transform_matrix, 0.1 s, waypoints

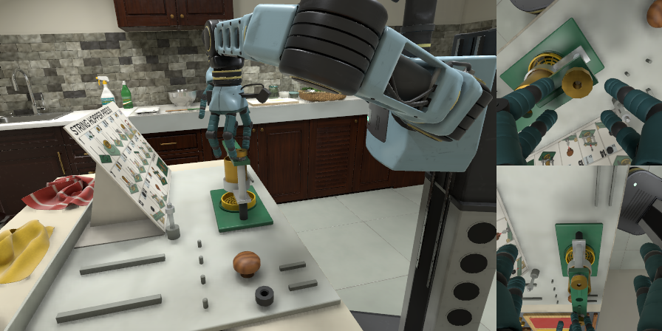R 528 -71 241, -10 24 -97, -92 -38 0, 112, tips 18 -66 131, 19 66 131, -19 66 131, -19 -66 131. L 449 162 201, 0 0 -100, 23 97 0, 47, tips 18 31 131, 19 -31 131, -19 -31 131, -19 31 131. Base. Camera 295 754 377, 19 -92 -34, -98 -18 -4
right matrix: 0.371 -0.924 -0.098 0.528 -0.892 -0.384 0.240 -0.071 -0.259 -0.001 -0.966 0.241; gripper: 0.112; thumb: 0.018 -0.066 0.131; index: 0.019 0.066 0.131; middle: -0.019 0.066 0.131; ring: -0.019 -0.066 0.131
left matrix: -0.974 0.225 -0.003 0.449 0.225 0.974 -0.004 0.162 0.002 -0.004 -1.000 0.201; gripper: 0.047; thumb: 0.018 0.031 0.131; index: 0.019 -0.031 0.131; middle: -0.019 -0.031 0.131; ring: -0.019 0.031 0.131
base: 0.000 0.000 0.000

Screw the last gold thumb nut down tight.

right matrix: 0.371 -0.924 -0.098 0.528 -0.892 -0.384 0.239 -0.070 -0.259 -0.001 -0.966 0.240; gripper: 0.111
left matrix: -0.994 -0.113 -0.003 0.449 -0.113 0.994 -0.005 0.169 0.003 -0.005 -1.000 0.199; gripper: 0.046; middle: -0.019 -0.030 0.131
